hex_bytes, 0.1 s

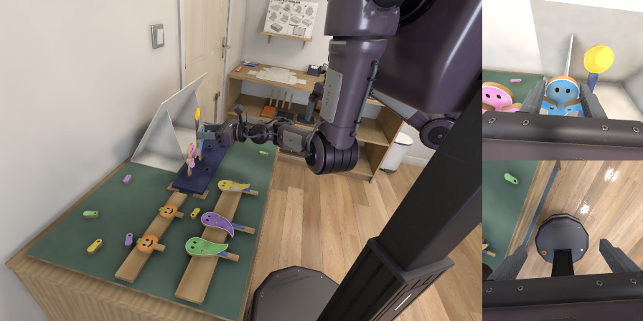R 338 344 827, 0 100 0, 94 0 33, 110. L -90 420 766, -95 20 23, 23 -1 97, 51. Base. Camera 1383, 6 57 82, 99 -11 0

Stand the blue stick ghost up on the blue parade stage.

800800800800800800000800800800800800800626800800800
